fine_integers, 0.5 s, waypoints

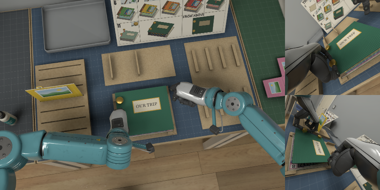R 524 -288 81, 14 31 -94, 61 72 33, 0, tips 21 44 80, 18 46 124, 6 43 74. L 462 -103 48, 0 -1 -100, -100 -7 0, 9, tips 18 -30 107, 18 -62 108, 6 -45 63. Base. Camera 275 -143 979, 29 -4 -95, -14 -99 0
52446,-28785,8125,10387,28888,5431,0,2125,4384,8033,1758,4557,12372,627,4332,7442,46157,-10300,4784,22862,-21419,55,867,1833,-2975,10672,1780,-6225,10781,629,-4460,6262,0,0,0

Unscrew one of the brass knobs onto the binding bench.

52467,-28774,8149,10385,28888,5443,0,2079,4405,8085,1748,4671,12456,625,4331,7431,45988,-10266,4793,26272,-17266,32,0,1840,-4183,10055,2033,-4897,10053,630,-4415,6285,2,-1,0
